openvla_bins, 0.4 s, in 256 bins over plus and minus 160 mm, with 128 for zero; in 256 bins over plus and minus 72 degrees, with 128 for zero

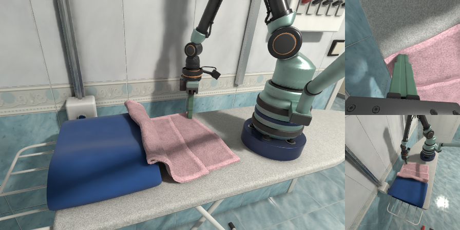R 64 0 747, -1 89 45, -1 45 -89, 0. Camera 1244, 5 -88 -47

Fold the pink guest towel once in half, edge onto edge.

137 128 129 128 128 128 0
